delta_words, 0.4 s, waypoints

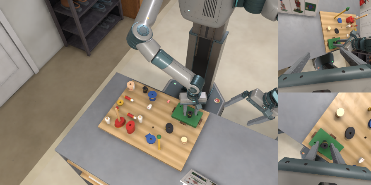R 191 1181 676, 0 100 0, -100 0 0, 47. L 377 1002 559, -44 88 19, -75 -47 46, 128. Base. Camera 2101, -6 82 57, 100 7 0

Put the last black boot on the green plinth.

R left 36 up 46 away 24 cw 16 L right 0 B500500500
